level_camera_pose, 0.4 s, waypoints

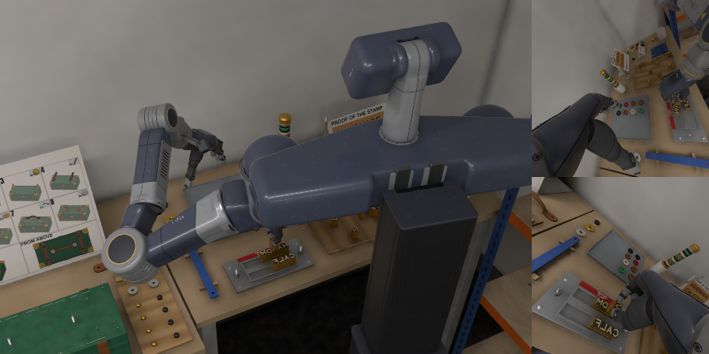R 25 1251 1178, 1 100 0, -41 0 91, 3, tips 15 35 124, 16 60 125, 7 45 63, -10 41 57, -22 42 51. L -142 1042 1207, 0 100 0, -62 0 -79, 96, tips 15 12 123, 21 -106 124, 4 -106 125, -13 -107 122, -28 -104 102. Base. Camera 2147, 0 66 75, 100 0 0
R506813545501600500459500591003t500500500i500500500m500500500r500500500l500500500 L465760552500600500438500421096t500500500i500500500m500500500r500500500l500500500 B500500500

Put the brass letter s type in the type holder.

R503821535500600500457500590000t501513496i502487496r500502499l501499500
